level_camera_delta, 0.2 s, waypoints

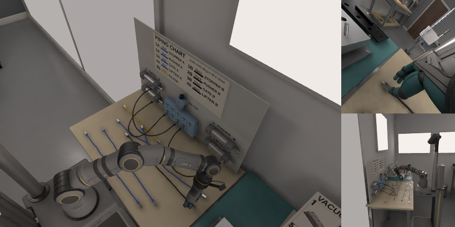R 102 1012 367, 6 100 3, -75 6 -65, 20, tips 13 23 104, 18 55 105, 3 56 105. Base. Camera 1058, 0 75 66, 100 -1 0

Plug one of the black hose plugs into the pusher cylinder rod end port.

R500503500500500500499t500500500i499501500m501500500 B500500500
